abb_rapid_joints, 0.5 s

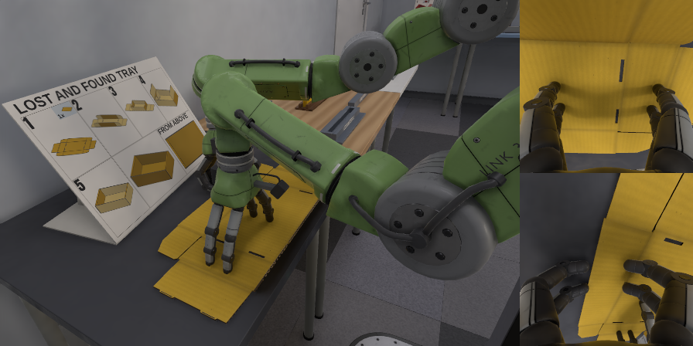R joints -13 15 34 41 51 -121 -139, 520 -48 765, -17 13 -98, -96 -26 13, 43, tips 19 -29 130, 18 30 130, -18 30 131, -18 -34 132. L joints -18 -15 32 88 131 133 58, 409 91 774, 1 0 -100, 3 100 0, 126, tips 19 74 146, 18 -74 147, -18 -74 147, -18 73 146. Torso joints 705. Base. Camera 146 481 1169, 43 -76 -49, -88 -46 -5
T_ROB_R: MoveAbsJ [-13.5,14.9,33.6,41.5,51.4,-121.2,-139.0], vmax, fine, tool0;
T_ROB_R: g_MoveTo 43.2;
T_ROB_R: Set_thumb [18.6,-29.3,130.2];
T_ROB_R: Set_index [18.4,30.0,130.3];
T_ROB_R: Set_middle [-18.4,30.1,131.0];
T_ROB_R: Set_ring [-18.4,-33.7,131.7];
T_ROB_L: MoveAbsJ [-17.9,-14.8,32.1,88.0,131.2,132.6,57.7], vmax, fine, tool0;
T_ROB_L: g_MoveTo 126.1;
T_ROB_L: Set_thumb [18.6,74.4,146.3];
T_ROB_L: Set_index [18.4,-74.2,146.7];
T_ROB_L: Set_middle [-18.4,-73.7,147.1];
T_ROB_L: Set_ring [-18.4,73.5,146.5];
Set_torso [705.3];
Set_base [0.0,0.0,0.0];

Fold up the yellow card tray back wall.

T_ROB_R: MoveAbsJ [-13.5,11.8,36.3,42.5,51.9,-120.1,-130.4], vmax, fine, tool0;
T_ROB_R: g_MoveTo 43.9;
T_ROB_R: Set_thumb [18.6,-29.9,130.6];
T_ROB_R: Set_index [18.4,29.5,130.4];
T_ROB_R: Set_middle [-18.4,30.3,131.1];
T_ROB_R: Set_ring [-18.4,-19.7,127.1];
T_ROB_L: MoveAbsJ [-19.0,-13.6,29.6,86.3,130.9,129.8,61.2], vmax, fine, tool0;
T_ROB_L: g_MoveTo 117.8;
T_ROB_L: Set_thumb [18.5,66.4,148.9];
T_ROB_L: Set_index [18.4,-57.3,152.1];
T_ROB_L: Set_middle [-18.4,-63.5,150.8];
T_ROB_L: Set_ring [-18.4,66.7,148.8];
Set_torso [703.7];
Set_base [-0.1,0.0,0.0];
